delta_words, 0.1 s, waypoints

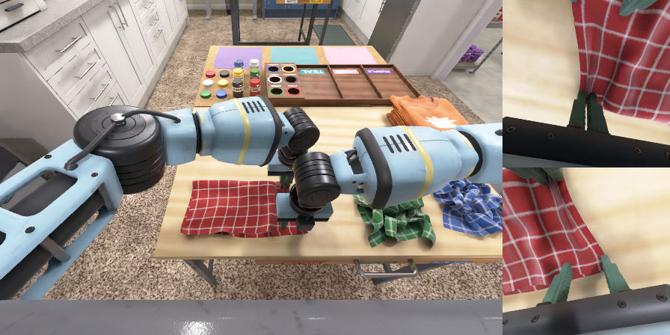R 111 497 196, 0 100 0, 100 0 0, 46. L 98 497 319, 1 100 0, -100 1 0, 5. Base. Head 0 53. Camera 1271, 0 80 61, 100 0 0

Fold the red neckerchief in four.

R right 5 up 8 tipaway 0 open 6 L left 2 down 4 tipleft 1 open 2 B500500500 E500501
